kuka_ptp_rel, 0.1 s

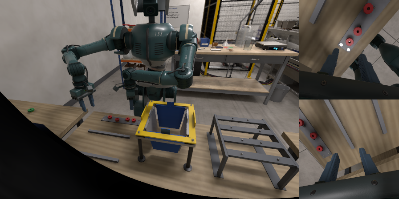R joints 75 54 -82 103 -99 87 -28, 456 -260 212, 0 1 -100, 97 -24 0, 44. L joints 67 2 -96 103 -116 88 35, 299 -79 141, 3 -2 -100, -92 -39 -2, 44. Torso joints 489. Base. Camera 963 224 613, -83 -23 -52, -25 97 -4

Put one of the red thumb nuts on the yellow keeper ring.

L: PTP_REL {A1 -1.17, A2 -0.40, A3 -1.57, A4 -2.39, A5 -0.66, A6 -1.84, A7 -3.08}
